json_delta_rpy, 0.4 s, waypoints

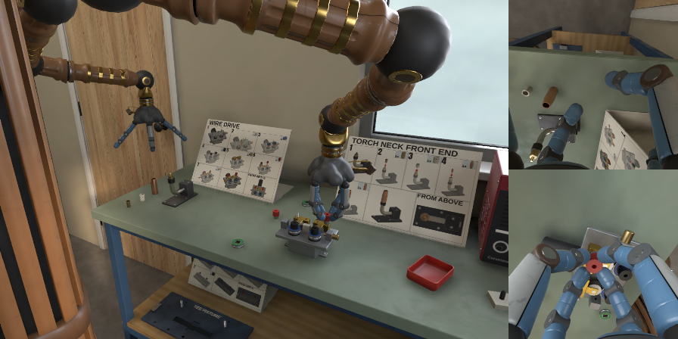R 640 -196 120, 0 0 -100, -100 8 0, 20, tips 0 -19 179, 21 0 179, 0 21 180, -20 0 179. L 451 655 168, 0 0 -100, 32 95 0, 50, tips 0 35 179, 146 0 157, 0 -35 179, -146 0 158. Base. Camera -91 -793 606, 57 74 -35, 79 -61 -1

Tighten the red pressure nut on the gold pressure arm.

{"right": {"position": {"x": 0.5, "y": -1.2, "z": 0.1}, "rotation": {"roll": 0.0, "pitch": -0.4, "yaw": 0.4}, "grip": 0.01, "thumb": {"thumb_x": 0.0, "thumb_y": 9.6, "thumb_z": -4.1}, "index": {"index_x": -13.6, "index_y": 0.2, "index_z": -6.2}, "middle": {"middle_x": 0.7, "middle_y": -16.0, "middle_z": -7.5}, "ring": {"ring_x": 14.5, "ring_y": 0.1, "ring_z": -6.8}}, "left": {"position": {"x": -0.2, "y": -0.3, "z": 0.3}, "thumb": {"thumb_x": 0.0, "thumb_y": 0.0, "thumb_z": -0.6}, "index": {"index_x": -0.7, "index_y": 0.0, "index_z": -0.1}, "middle": {"middle_x": 0.3, "middle_y": -0.5, "middle_z": 0.6}, "ring": {"ring_x": 0.1, "ring_y": 0.0, "ring_z": 0.1}}, "base": {"forward": 0.1, "left": -0.1, "turn_left": 0.0}}
